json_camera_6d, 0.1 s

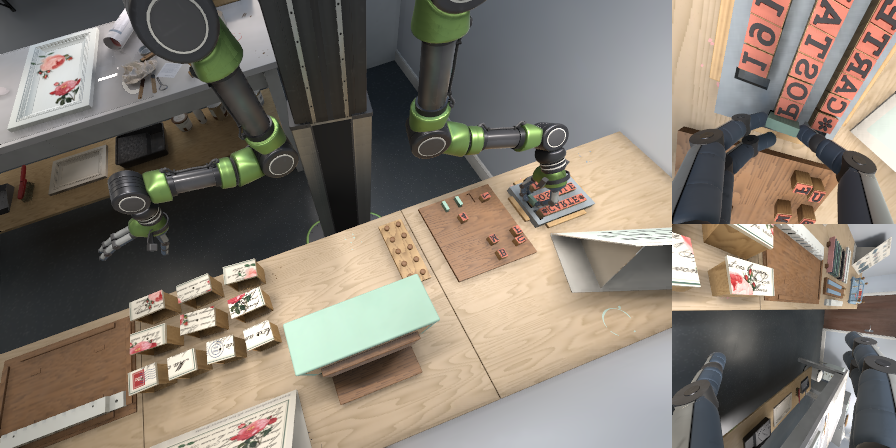R -553 77 828, -61 64 47, -64 -5 -77, 126, tips 0 -75 146, 12 74 147, -12 74 147. L 646 -81 980, 12 50 86, 58 67 -47, 25, tips 0 22 145, 12 -25 147, -12 -15 144. Base. Camera 1799, -10 -45 -89
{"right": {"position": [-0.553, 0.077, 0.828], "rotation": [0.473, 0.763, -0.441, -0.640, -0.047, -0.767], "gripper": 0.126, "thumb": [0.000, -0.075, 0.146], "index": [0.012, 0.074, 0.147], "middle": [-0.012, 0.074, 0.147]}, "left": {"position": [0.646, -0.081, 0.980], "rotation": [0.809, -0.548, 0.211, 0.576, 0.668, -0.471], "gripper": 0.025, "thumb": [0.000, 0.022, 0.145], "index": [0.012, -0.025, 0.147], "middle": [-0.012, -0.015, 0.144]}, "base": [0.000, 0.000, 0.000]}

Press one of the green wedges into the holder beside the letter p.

{"right": {"position": [-0.553, 0.077, 0.828], "rotation": [0.473, 0.763, -0.441, -0.640, -0.046, -0.767], "gripper": 0.126, "thumb": [0.000, -0.075, 0.146], "index": [0.012, 0.074, 0.147], "middle": [-0.012, 0.074, 0.147]}, "left": {"position": [0.647, -0.080, 0.983], "rotation": [0.810, -0.546, 0.216, 0.575, 0.665, -0.476], "gripper": 0.010, "thumb": [0.000, 0.015, 0.143], "index": [0.012, -0.015, 0.144], "middle": [-0.012, -0.015, 0.144]}, "base": [0.000, 0.000, 0.000]}
